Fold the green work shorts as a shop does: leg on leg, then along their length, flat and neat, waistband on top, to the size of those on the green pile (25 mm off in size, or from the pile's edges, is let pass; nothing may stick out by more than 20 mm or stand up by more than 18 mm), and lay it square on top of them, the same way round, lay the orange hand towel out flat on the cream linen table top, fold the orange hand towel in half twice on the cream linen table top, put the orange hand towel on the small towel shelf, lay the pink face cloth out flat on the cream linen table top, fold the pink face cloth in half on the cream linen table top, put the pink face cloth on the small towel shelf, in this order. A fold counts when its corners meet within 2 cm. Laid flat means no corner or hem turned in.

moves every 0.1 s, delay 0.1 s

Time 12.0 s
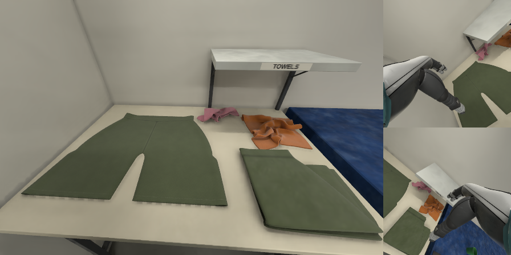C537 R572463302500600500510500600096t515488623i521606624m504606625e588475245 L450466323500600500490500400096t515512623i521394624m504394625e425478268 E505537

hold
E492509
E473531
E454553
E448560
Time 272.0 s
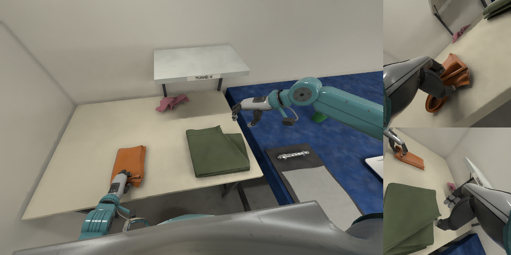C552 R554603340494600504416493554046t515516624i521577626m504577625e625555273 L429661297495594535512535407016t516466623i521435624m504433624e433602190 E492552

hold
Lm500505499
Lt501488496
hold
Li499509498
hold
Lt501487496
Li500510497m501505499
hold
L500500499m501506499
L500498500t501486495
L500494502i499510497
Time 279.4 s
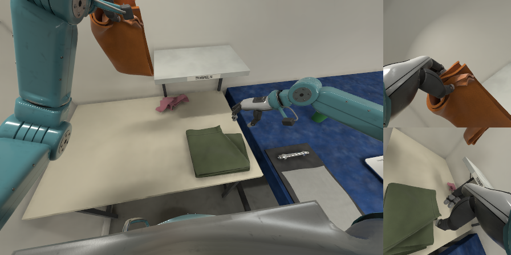C552 R554604340494600504416493554046t515516624i521577626m504577625e625555273 L451522368492574566509567426011t515463622i522437625m505437625e419559291 E492552

hold
hold
hold
hold
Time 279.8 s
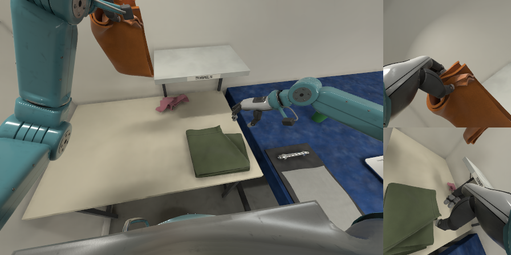C552 R554604340494600504416493554046t515516624i521577626m504577625e625555273 L451523368492574566509567426011t515463622i522437625m505437625e419559291 E492552

hold
B502498500
B508491500
B518481500
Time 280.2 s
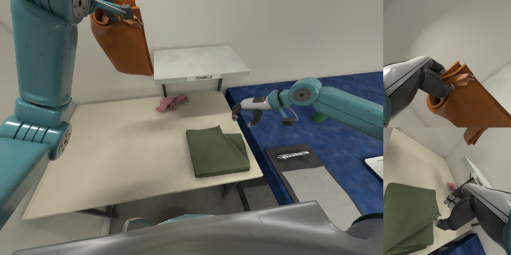C552 R555603340494600504416493554046t515516624i521577626m504577625e626555273 L451522368492574566510567426011t515463622i522437625m505437625e419559291 E492552

B527471499
B534463499
B538459499
B538459499
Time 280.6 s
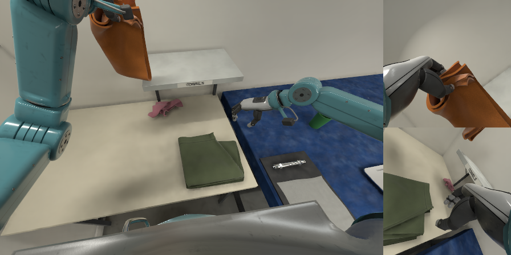C552 R554604340494600504416493554046t515516624i521577626m504577625e623555270 L451523368492574566509567426011t515463622i522437625m505437625e416559288 E492552

B534463500
B528470500
B520479500
B509490499
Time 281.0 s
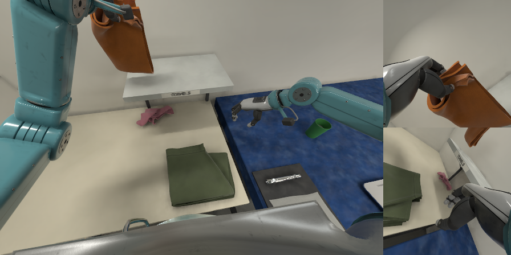C552 R554604340494600504416493554046t515516624i521577626m504577625e624555271 L451523368491574566509567426011t515463622i522437625m505437625e417559289 E492552

hold
hold
hold
hold
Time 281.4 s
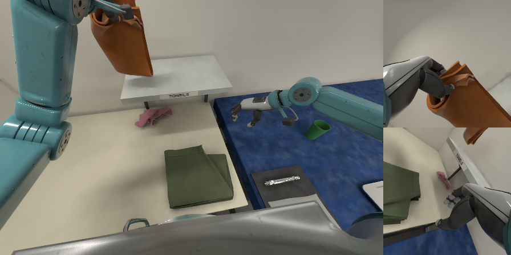C552 R555603340494600504416493554046t515516624i521577626m504577625e626555273 L451522368492574567510567426011t515463622i522437625m505437625e419559292 E492552

hold
hold
hold
hold
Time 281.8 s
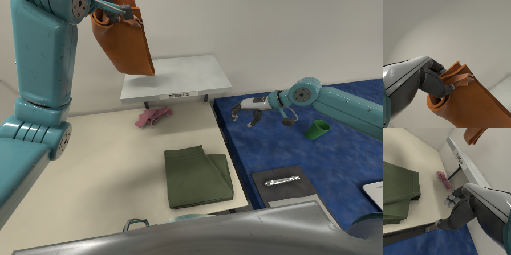C552 R554603340494600504416493554046t515516624i521577626m504577625e625555273 L451523368492574566510567426011t515463622i522437625m505437625e419559291 E492552

hold
hold
hold
hold
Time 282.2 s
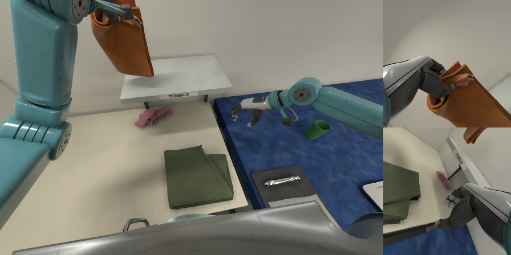C552 R554604340494600504416493554046t515516624i521577626m504577625e625555273 L451523368492574566509567426011t515463622i522437625m505437625e419559291 E492552

hold
hold
hold
hold
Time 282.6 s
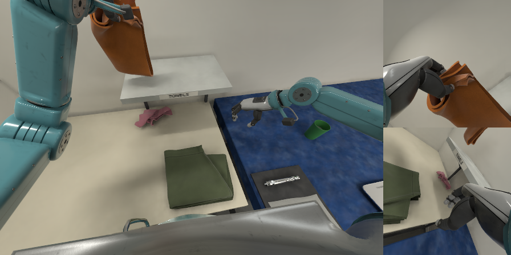C552 R554604340494600504416493554046t515516624i521577626m504577625e625555273 L451523368492574566509567426011t515463622i522437625m505437625e419559291 E492552

hold
hold
hold
hold
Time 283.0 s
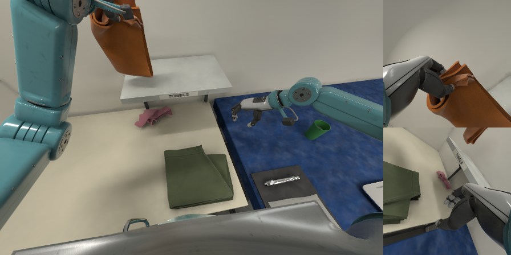C552 R554604340494600504416493554046t515516624i521577626m504577625e625555273 L451523368492574566510567426011t515463622i522437625m505437625e419559291 E492552

hold
hold
hold
hold
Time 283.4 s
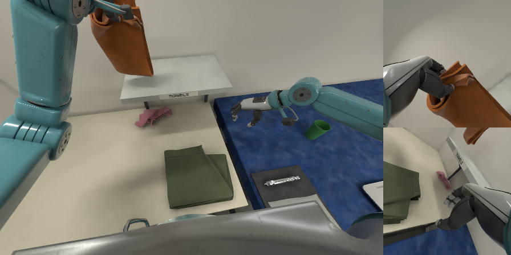C552 R554604340494600504416493554046t515516624i521577626m504577625e625555273 L451523368492574566510567426011t515463622i522437625m505437625e419559291 E492552

hold
hold
hold
hold
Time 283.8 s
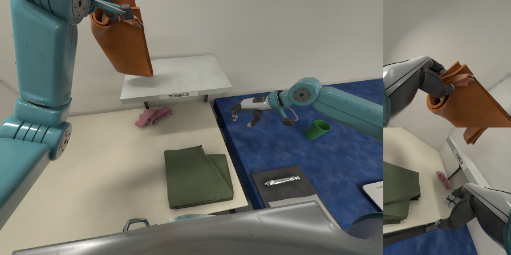C552 R554604340494600504416493554046t515516624i521577626m504577625e625555273 L451523368492574566510567426011t515463622i522437625m505437625e419559291 E492552

hold
hold
hold
hold
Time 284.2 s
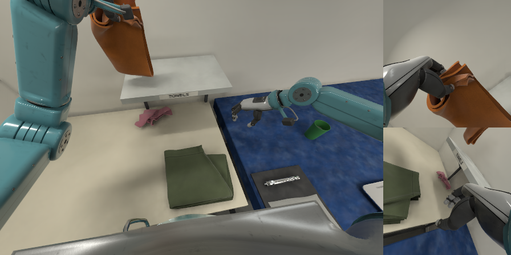C552 R554604340494600504416493554046t515516624i521577626m504577625e625555273 L451523368492574566510567426011t515463622i522437625m505437625e419559291 E492552

hold
hold
hold
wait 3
L500500504
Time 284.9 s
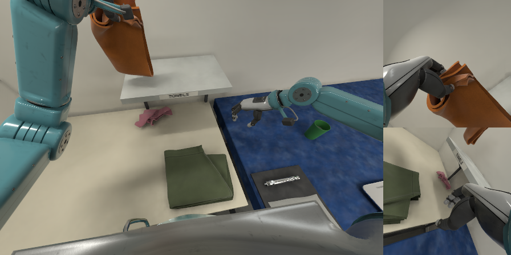C552 R554604340494600504416493554046t515516624i521577626m504577625e625555273 L451523368492574566510567426011t515463622i522437625m505437625e419559291 E492552

L501500510
L502500516501499500500
L503500520
L503501523501499501500e502490504
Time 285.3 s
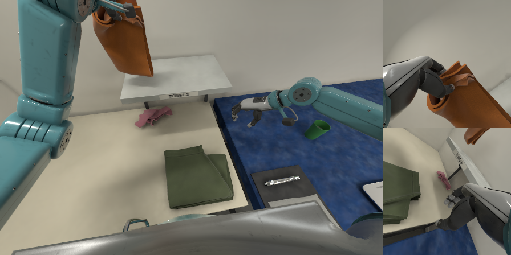C552 R554604340494600504416493554046t515516624i521577626m504577625e625555273 L451523372491574567510567427011t515463622i522437625m505437625e420558292 E492552

L502501526502499501500e498486504
L501502526502499500500e497484504
L501502526501499500500e500484504
L501502526502499500500e504487504
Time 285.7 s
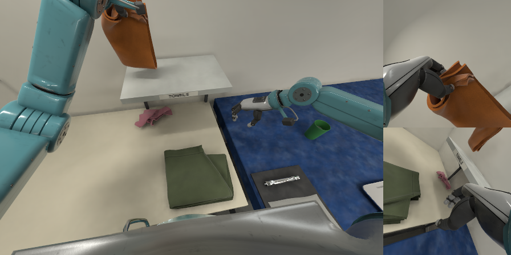C552 R554603340494600504416493554046t515516624i521577626m504577625e625555273 L452523383490573567511568428011t515463622i522437625m505437625e420553294 E492552

L501502526502499500500
L501503527
L501504528
L500506530502500500500
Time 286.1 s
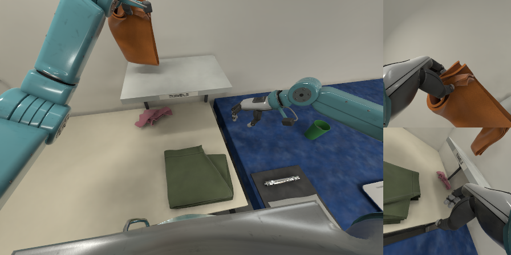C552 R554604340494600504416493554046t515516624i521577626m504577625e625555273 L452524394489572568512569429011t515463622i522437625m505437625e424548296 E492552

L500508530
L500510527
L500511521501500501500
L500514510
